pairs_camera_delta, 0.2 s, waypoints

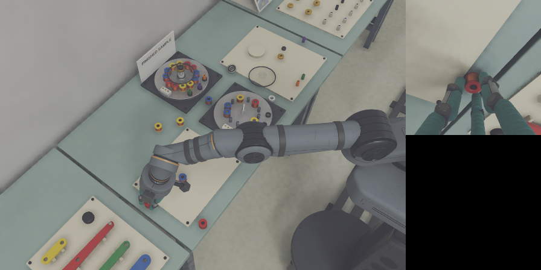R -180 221 1241, -27 53 80, 59 75 -30, 28. Base. Camera 2035, -2 -55 -84

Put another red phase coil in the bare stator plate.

position x=+0 y=+1 z=+1 grip=-11 | base forward=+0 left=+0 turn_left=+0.0
